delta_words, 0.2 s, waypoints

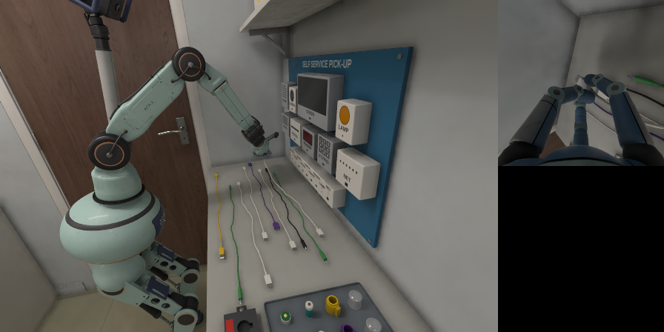R 36 433 1096, 18 66 73, -14 75 -65, 14, tips 0 14 126, 13 7 149, -14 7 149. Base. Camera 539, -4 42 91, 100 9 0

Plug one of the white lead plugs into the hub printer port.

R left 19 up 39 near 15 cw 5 close 13t500500499i486499494m514498494 B500500500
